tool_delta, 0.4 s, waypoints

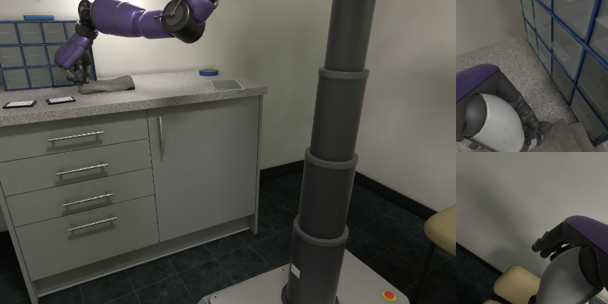R 844 -98 1244, 0 100 0, 89 0 46, 168, tips 26 -18 216, 37 182 218, 7 183 219, -22 184 213, -49 181 180. L -679 280 1520, 4 89 45, 88 -24 40, 0, tips 27 -70 216, 29 -94 218, 11 -78 110, -18 -73 99, -38 -73 90. Camera 1231, 0 39 92, 100 0 0

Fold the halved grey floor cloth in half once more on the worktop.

R500500500 L503502497t503471489i505528488m500499499r499498499l501500500
